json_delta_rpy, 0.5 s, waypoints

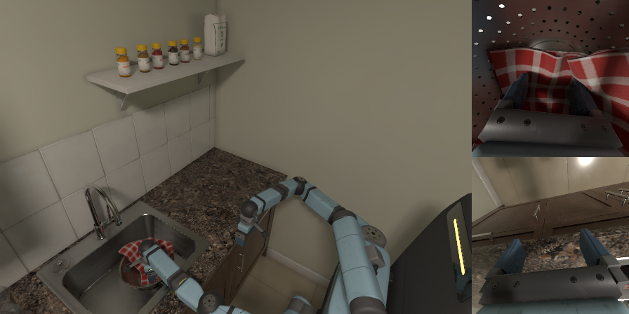R 537 -69 965, 0 0 -100, 0 100 0, 94. L 861 239 786, 0 0 -100, 77 -64 0, 72. Camera 200 655 1921, 42 -72 -54, -84 -53 6

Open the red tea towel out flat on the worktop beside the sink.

{"right": {"position": {"x": -0.1, "y": 0.2, "z": 0.0}}, "left": {"position": {"x": 0.1, "y": 0.1, "z": -4.3}, "rotation": {"roll": 0.0, "pitch": 0.0, "yaw": -0.1}}}
